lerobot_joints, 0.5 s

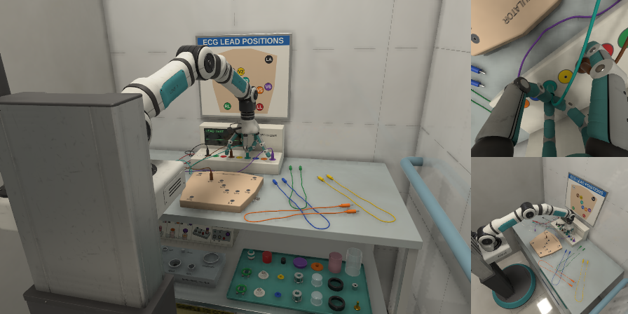R joints 13 63 55 0 62 -13, 751 -161 85, 0 0 -100, 100 -1 0, 1, tips 0 -9 132, 88 -29 145, 6 9 134, -4 5 132, -95 -31 143. Torso joints 753. Base. Camera -583 -430 570, 91 22 -35, 23 -97 -3
{"j1.pos": 13.2, "j2.pos": 63.3, "j3.pos": 54.9, "j4.pos": 0.2, "j5.pos": 61.7, "j6.pos": -12.8, "grip.pos": 1, "thumb_x.pos": 0.0, "thumb_y.pos": -8.8, "thumb_z.pos": 132.2, "index_x.pos": 88.5, "index_y.pos": -29.2, "index_z.pos": 144.7, "middle_x.pos": 5.7, "middle_y.pos": 8.7, "middle_z.pos": 133.8, "ring_x.pos": -4.1, "ring_y.pos": 5.1, "ring_z.pos": 132.4, "little_x.pos": -95.3, "little_y.pos": -31.4, "little_z.pos": 142.9, "t1.pos": 752.9, "forward.pos": 0.0, "left.pos": 0.0, "turn_left.pos": 0.0}

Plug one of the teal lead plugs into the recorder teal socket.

{"j1.pos": 13.3, "j2.pos": 63.0, "j3.pos": 55.4, "j4.pos": 0.1, "j5.pos": 61.5, "j6.pos": -12.8, "grip.pos": 0, "thumb_x.pos": 0.0, "thumb_y.pos": 6.3, "thumb_z.pos": 120.1, "index_x.pos": 89.5, "index_y.pos": -29.2, "index_z.pos": 144.7, "middle_x.pos": -3.2, "middle_y.pos": -4.8, "middle_z.pos": 121.5, "ring_x.pos": 4.0, "ring_y.pos": -5.4, "ring_z.pos": 121.4, "little_x.pos": -98.8, "little_y.pos": -32.2, "little_z.pos": 140.1, "t1.pos": 753.0, "forward.pos": -0.1, "left.pos": 0.0, "turn_left.pos": 0.0}
